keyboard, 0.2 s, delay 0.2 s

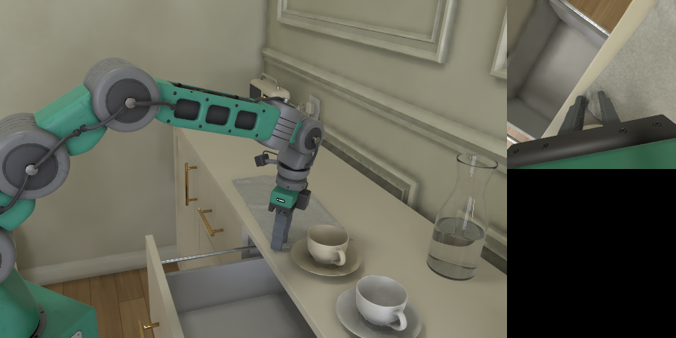R 80 543 868, -10 99 2, 38 2 93, 26. Camera 1418, 2 39 92, 100 -4 0

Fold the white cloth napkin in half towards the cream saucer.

> x4
